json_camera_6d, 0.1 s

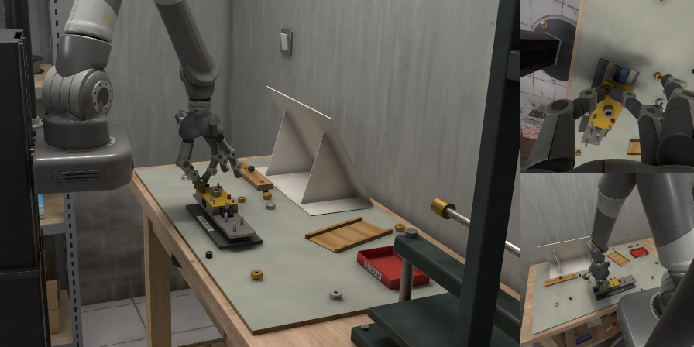R -154 6 1822, -2 95 32, 78 -19 59, 6, tips 0 -16 174, 30 98 175, 0 14 176, -30 98 174. Base. Camera 707, 3 -95 -32
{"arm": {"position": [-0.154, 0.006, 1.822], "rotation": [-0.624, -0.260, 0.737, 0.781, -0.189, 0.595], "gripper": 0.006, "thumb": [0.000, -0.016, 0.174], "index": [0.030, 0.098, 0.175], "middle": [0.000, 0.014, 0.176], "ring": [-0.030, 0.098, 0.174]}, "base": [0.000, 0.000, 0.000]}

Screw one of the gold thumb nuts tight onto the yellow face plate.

{"arm": {"position": [-0.154, 0.006, 1.822], "rotation": [-0.549, -0.275, 0.789, 0.836, -0.164, 0.524], "gripper": 0.002, "thumb": [0.000, -0.015, 0.174], "index": [0.030, 0.096, 0.175], "middle": [0.000, 0.010, 0.175], "ring": [-0.030, 0.096, 0.176]}, "base": [0.000, 0.000, 0.000]}
